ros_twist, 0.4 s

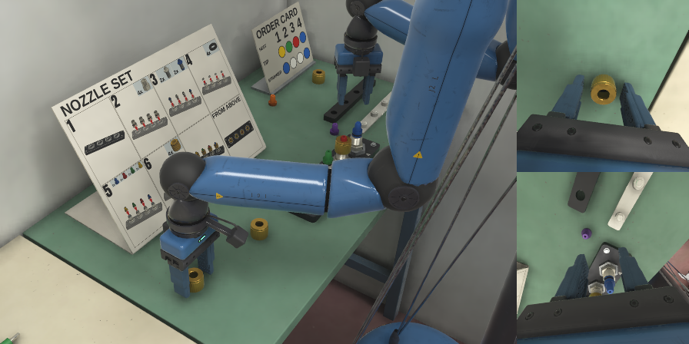R 373 -197 108, 0 0 -100, -80 -61 0, 46. L 381 365 21, 0 0 -100, 0 100 0, 54. Base. Camera -109 891 812, 44 -65 -62, -82 -57 1

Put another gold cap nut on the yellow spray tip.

right_twist: {linear: {x: 0.000, y: 0.000, z: 0.000}, angular: {x: 0.00, y: 0.00, z: 0.00}}
right_gripper: {position: 0.046}
left_twist: {linear: {x: 0.000, y: 0.001, z: -0.010}, angular: {x: 0.00, y: 0.00, z: 0.00}}
left_gripper: {position: 0.024}
cmd_vel: {linear: {x: 0.000, y: 0.000}, angular: {z: 0.000}}
